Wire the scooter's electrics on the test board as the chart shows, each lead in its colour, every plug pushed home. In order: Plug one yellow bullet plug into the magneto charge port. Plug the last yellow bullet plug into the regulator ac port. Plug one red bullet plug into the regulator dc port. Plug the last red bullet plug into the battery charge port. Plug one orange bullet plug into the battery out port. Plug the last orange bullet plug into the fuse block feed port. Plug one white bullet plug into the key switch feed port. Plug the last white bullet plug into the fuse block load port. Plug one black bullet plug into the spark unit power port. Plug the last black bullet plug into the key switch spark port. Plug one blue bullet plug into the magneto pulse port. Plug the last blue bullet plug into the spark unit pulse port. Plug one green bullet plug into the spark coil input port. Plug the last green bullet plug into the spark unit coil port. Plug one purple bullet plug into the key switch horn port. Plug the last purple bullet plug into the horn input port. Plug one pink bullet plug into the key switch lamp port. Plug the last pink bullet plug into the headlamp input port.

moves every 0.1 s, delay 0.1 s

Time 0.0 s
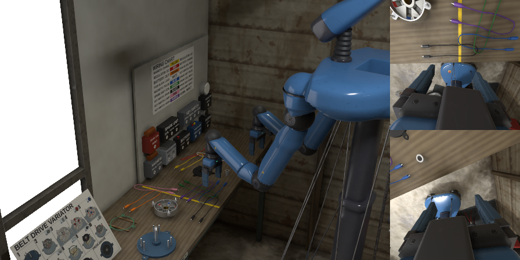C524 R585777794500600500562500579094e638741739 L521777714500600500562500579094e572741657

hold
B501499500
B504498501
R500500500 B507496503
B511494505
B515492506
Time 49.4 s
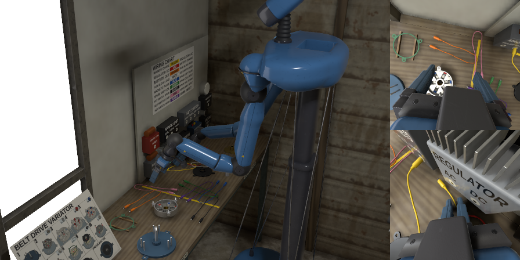C524 R472812820436571469457500590004e577741808 L455775721462591519544499590094e552747699

hold
hold
hold
hold
R502498498500500499500
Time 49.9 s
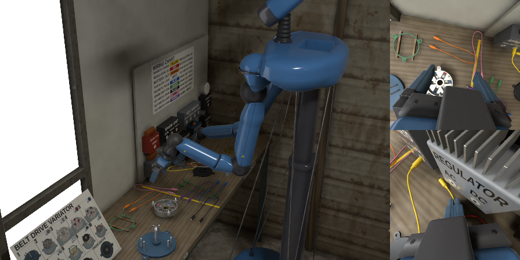C524 R472812820436571469457500590002e577741808 L455775721462591519544499590094e552747699

R505496496501501499500
R508496494501503498500
R510497492501504497500
R510497491501504497500
R509498492501505497500
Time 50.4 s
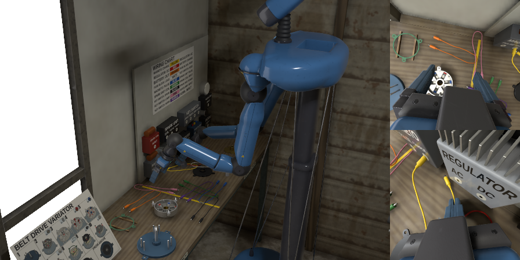C524 R476810817438574474461500592002e584744804 L455775721462591519544499590094e552747699

R508499493501506497500
R508499494501507497500
R509500494501507497500
R510501494501506497500
R509500494501506497500
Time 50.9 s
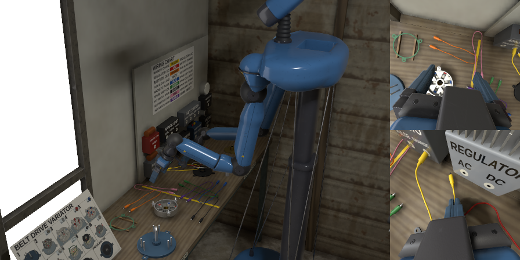C524 R481810813440578483473500596002e590746800 L455775721462591519544499590094e552747699

R510501494501506497500
R509501494500506498500
R508502495500505498500
R506501497500504499500
R505502498500503499500
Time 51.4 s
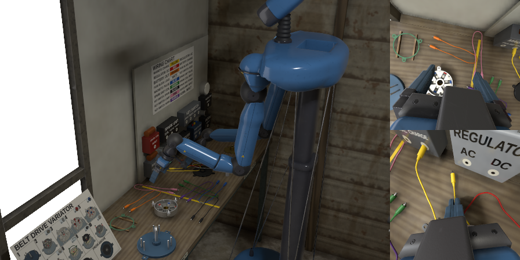C524 R485811810442581490483500599002e595747798 L455775721462591519544499590094e552747699

R503501499
hold
hold
hold
hold
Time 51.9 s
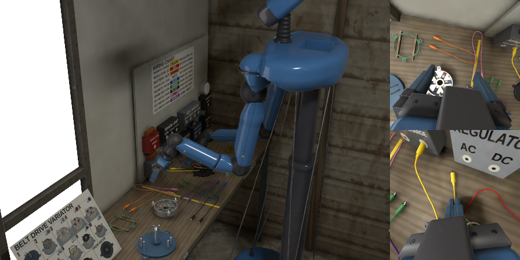C524 R486811810442581491484500599002e596747798 L455775721462591519544499590094e552747699

hold
R500500500500500500522
hold
hold
hold
hold
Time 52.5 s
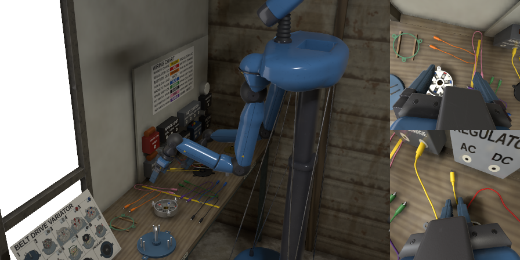C524 R486811810442581491484500599024e596747798 L455775721462591519544499590094e552747699

hold
hold
hold
hold
R497493499
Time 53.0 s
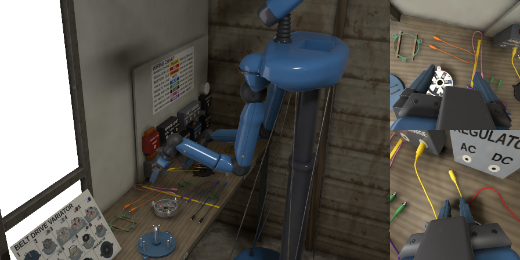C524 R486811810442581491484500599024e596747798 L455775721462591519544499590094e552747699

R492488498
R484488498500501499500
R478492498500502497500
R476495498501505495500
R478498498501507494500
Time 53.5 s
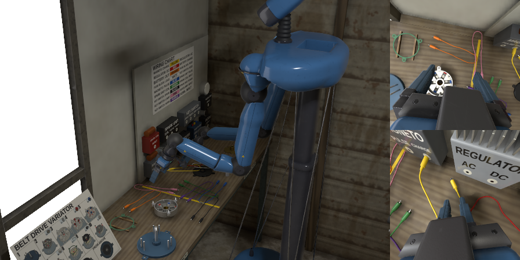C524 R478807809444583493487500599024e587745799 L455775721462591519544499590094e552747699

R483500498501506495500
R489500499501504496500
R495499499
hold
hold
